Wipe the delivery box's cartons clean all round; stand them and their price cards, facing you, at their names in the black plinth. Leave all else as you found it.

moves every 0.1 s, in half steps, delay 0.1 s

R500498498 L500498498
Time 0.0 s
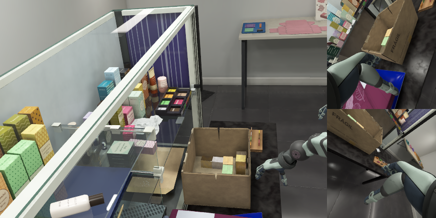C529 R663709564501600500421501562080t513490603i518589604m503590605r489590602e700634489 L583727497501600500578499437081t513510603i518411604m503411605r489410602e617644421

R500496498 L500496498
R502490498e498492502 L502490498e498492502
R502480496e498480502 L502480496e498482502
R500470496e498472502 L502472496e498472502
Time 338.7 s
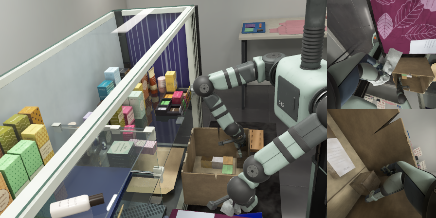C529 R569758589519598497515500599079t513493604i518584606m503585605r489586602e527654566 L538692443477535591440421516000t509463603i518459605m503457608r490462602e590605407

hold
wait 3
Ri500503499m500499500r501498500
R500506500t500504500i500500499m500496500r501495500
R500512498t500505500i500498499m500495500r500494500
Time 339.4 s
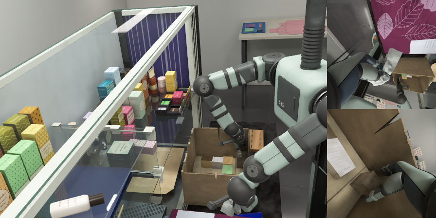C529 R568759589519598497515500599077t513494605i518584606m503584605r490584602e527654566 L538692443477535591440421516000t509463603i518459605m503457608r490462602e590605407

R502516498t500505500i500499499m500495500
R502520500i500501499
R502524500i500503498
R504524502i500503498
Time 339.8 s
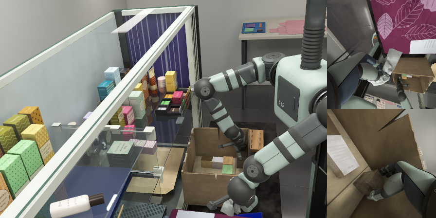C529 R568763589519598497515500599068t513499605i517579607m503580605r489580602e528658565 L538692443477535591440421516000t509463603i518459605m503457608r490462602e590605407

R504518502t500505501i500505499m500499501
R504512502t499500500i500507498m501500500
Rt500499500i500503499m500501500
R502502502i500500499m500501500
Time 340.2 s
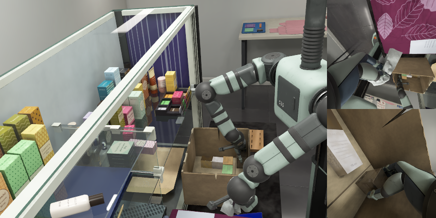C529 R569766589519598497515500599068t512500605i517583606m504579605r489580602e528661565 L538692443477535591440421516000t509463603i518459605m503457608r490462602e590605407

Ri500500499
Ri500502499
Rt500501500m500498500r500498500
Rt500504500i500507498m500495500r500495500
Ri500508498r500494500
Rt500503500m500495500r500494500
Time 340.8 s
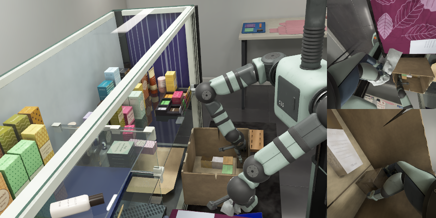C529 R569767589519598497515500599065t513501605i517581607m503577605r489577602e528661565 L538692443477535591440421516000t509463603i518459605m503457608r490462602e590605407

R500500500t500503500m500495500r500494501
Rt500503500m500495500r500494501
Rt500503500m500495500r500495500
Rt500503500m500495500r500495500
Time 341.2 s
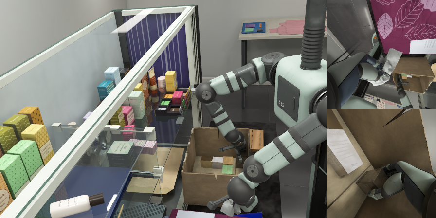C529 R569767589519598497515500599061t513505605i517587605m503571605r489570602e528661564 L538692443477535591440421516000t509463603i518459605m503457608r490462602e590605407

Rt500503500m500495500r500495500
Rt500503500m500495500r500495500
Rt500505500i500497501m500498499r500506500
Rt501518498i500490502m500496498
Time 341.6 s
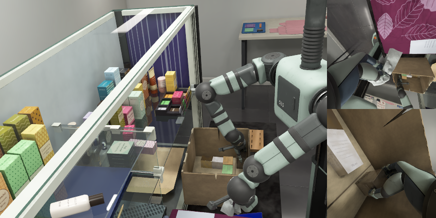C529 R569767589519598497515500599058t513506605i517587605m503567606r489566602e528661564 L538692443477535591440421516000t509463603i518459605m503457608r490462602e590605407

Rt501529495i500484503m500493498
Rt501528494i500485502m500490498r500502500
R502498502t500525493i500487500m501481496r501496500
R502490502t500525494m501480496
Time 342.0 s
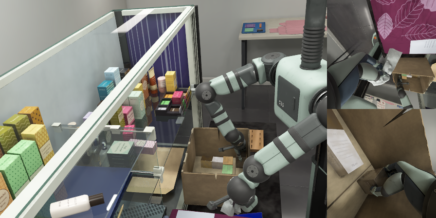C529 R569767588519598497515500599047t514514604i517575607m503571605r489572602e528661564 L538692443477535591440421516000t509463603i518459605m503457608r490462602e590605407

R502480502r500496499
R502462502t500527493i500493500r500496499
R500444500i500494500
R500424500
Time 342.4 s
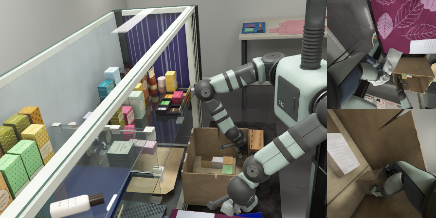C529 R569760589519598497515500599046t514512605i517572607m503569605r489569602e527654565 L538692443477535591440421516000t509463603i518459605m503457608r490462602e590605407

R496410502
R484408505
R473410508
R457416511500502500500
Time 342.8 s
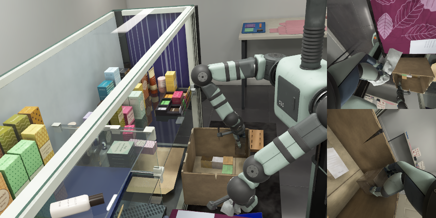C529 R566741589519598497515500599046t514512605i517572607m503569606r489569602e526633568 L538692443477535591440421516000t509463603i518459605m503457608r490462602e590605407

R443424512498500500500t498528493
R438438501494498500500e529410536
R437450487492496499500e528428528
R441466466486490499500
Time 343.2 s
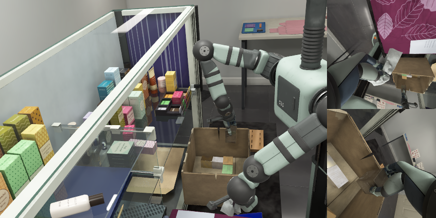C529 R553725590519598494514503599046t514512605i517572607m503569606r489569602e532612576 L538692444477535591440421516000t509463603i518459605m503457608r490462602e590605407

R446482444478486500500
R450494425474484500500
R456500415470482500500
R457500411468480500500
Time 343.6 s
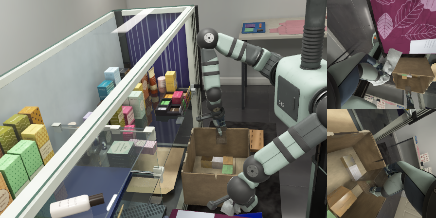C529 R541722576521596480503520598046t513512605i517572607m503570606r489569602e535606576 L538692443477535591440421516000t509463603i518459605m503457608r490462602e590605407

R459496411470480500500 L502498504498500500500
R461488409470478500500 L501498514496498498500
R463480408468478502500 L496496526492496497500
R465476410468478504500 L491494547484496495500
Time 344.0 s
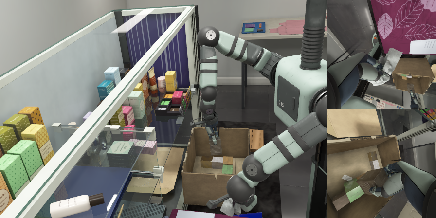C529 R532720555526589462488542590046t513512605i517572607m503570606r489569602e536604575 L537692445477537590440422517000t509463603i518459605m503457608r490462602e589604408

R468474412470476504500 L487490569476494496500
R468468414470476504500 L484486589468490496500
R470460414470476504500 L485482601462488499500
R474454416470474506500 L492474605460488507500
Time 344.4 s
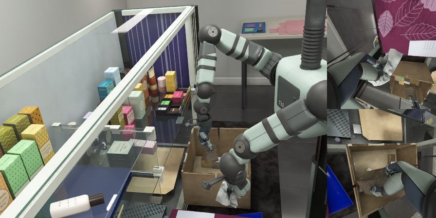C529 R524713534531579448471560574046t513512605i517572607m503570606r489569602e537601574 L534691461473556579436429529000t509463603i518459605m503457608r490462602e583596419

R478452417471474508500t498527493r500497500 L499466602461488515500
R480450421473476508500 L501460594464488523500
R483452429476478506500 L498464584468490526500
R484462441480482505500 L491480573476492524500
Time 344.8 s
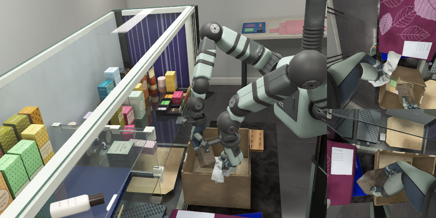C529 R519702516539569439455572553046t513512605i517572607m503570606r489569602e538599573 L533684482458571557442431544000t509463603i518459605m503457608r490462602e581584439

R489474459486488505500 L484500559485494519500
R494484476492494503500 L477520542493498513500
R497492490496498500500 L476530528496500506500
L481526517
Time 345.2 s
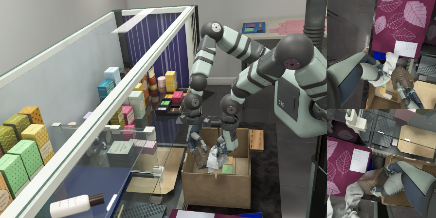C529 R516697508542565436449575543046t513512605i517572607m503570606r489570602e538599572 L528686494448571548450429549000t509463603i518459605m503457608r490462602e575585452

L489516511
L498508504
hold
hold
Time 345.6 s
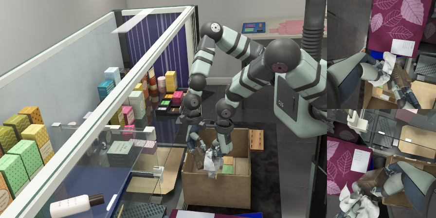C529 R516697508542564436449575542046t513512605i517572607m503570606r489570602e538599573 L526689496448570548450429549000t509463603i518459605m503457608r490462602e572587454

hold
hold
hold
R504498498
hold
